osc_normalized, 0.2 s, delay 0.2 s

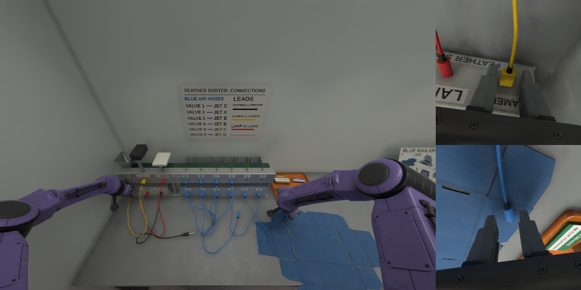R 510 -360 42, 17 -33 -93, 88 47 -1, 30. L 610 489 61, 37 0 -93, 0 100 0, 31. Base. Head 0 38. Camera 137 0 786, 79 0 -62, 0 -100 0

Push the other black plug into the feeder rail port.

[0.000, 0.000, 0.000, 0.000, 0.000, 0.000, 0.37, -0.028, -0.004, 0.069, 0.000, 0.000, 0.000, 0.34, 0.000, 0.000, 0.000, 0.000, 0.000]
